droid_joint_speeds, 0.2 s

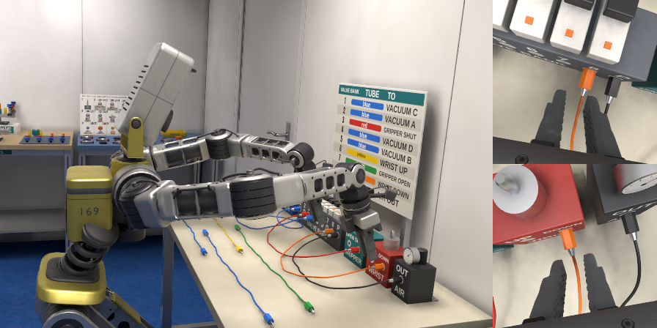R joints 114 51 -110 79 -85 73 -152, 580 -343 89, 36 -1 -93, -4 -100 0, 21. L joints 106 -7 -101 52 -89 80 -117, 583 -59 86, 37 3 -93, 7 -100 0, 21. Torso joints 240. Base. Camera -87 -1348 521, 31 93 -19, 95 -31 6

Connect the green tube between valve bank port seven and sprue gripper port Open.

[0.23, 0.26, -0.08, 0.57, -0.25, 0.22, 0.94, 0.81, 0.21, 0.27, -0.04, 0.69, 0.02, 0.27, 1.03, 0.81, 0.000, 0.000, 0.000, 0.00]
